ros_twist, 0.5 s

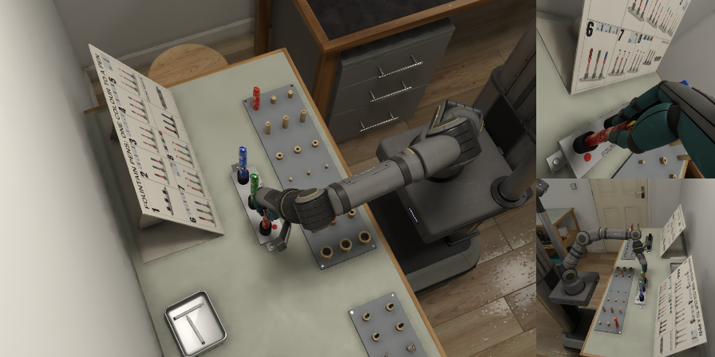R 562 46 966, 0 0 -100, 37 -93 0, 4, tips 13 30 104, 18 47 106, 4 46 105. Base. Camera 776 476 2148, -19 -39 -90, -92 38 3

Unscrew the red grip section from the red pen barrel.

twist: {linear: {x: -0.003, y: -0.001, z: 0.000}, angular: {x: 0.00, y: 0.01, z: 1.39}}
gripper: {position: 0.000}
thumb: {thumb_x: 0.000, thumb_y: 0.000, thumb_z: 0.000}
index: {index_x: 0.000, index_y: 0.000, index_z: 0.000}
middle: {middle_x: 0.000, middle_y: 0.000, middle_z: 0.000}
cmd_vel: {linear: {x: 0.000, y: 0.000}, angular: {z: 0.000}}
